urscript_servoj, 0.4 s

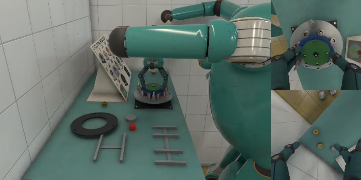R joints 89 86 -78 98 99 -80 -40, 473 -386 123, 0 0 -100, 31 95 0, 118, tips 0 -54 145, 12 105 127, -12 58 146. L joints 96 32 -76 102 -93 86 105, 394 -24 81, -1 -1 -100, 97 26 -2, 72, tips 0 46 146, 12 -43 147, -12 -44 147. Torso joints 462. Base. Camera 41 829 452, 43 -81 -39, -89 -46 0
servoj([1.5455, 1.5037, -1.3686, 1.7150, 1.7257, -1.3946, -0.7040]) # right
rq_move(16) # right
set_thumb([0.000, -0.054, 0.145]) # right
set_index([0.012, 0.105, 0.127]) # right
set_middle([-0.012, 0.058, 0.146]) # right
servoj([1.6724, 0.5575, -1.3196, 1.7856, -1.6306, 1.5037, 1.8318]) # left
rq_move(109) # left
set_thumb([0.000, 0.046, 0.146]) # left
set_index([0.012, -0.043, 0.147]) # left
set_middle([-0.012, -0.044, 0.147]) # left
set_torso([0.462])
set_base([0.000, 0.000, 0.0000])

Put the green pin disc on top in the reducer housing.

servoj([1.5458, 1.5040, -1.3683, 1.7160, 1.7256, -1.3949, -0.7032]) # right
set_thumb([0.000, -0.053, 0.145]) # right
set_index([0.012, 0.106, 0.126]) # right
servoj([1.6717, 0.5586, -1.3202, 1.7873, -1.6304, 1.5044, 1.8317]) # left
rq_move(110) # left
set_thumb([0.000, 0.047, 0.146]) # left
set_index([0.012, -0.044, 0.147]) # left
set_middle([-0.012, -0.045, 0.147]) # left
set_base([0.000, 0.000, 0.0005])
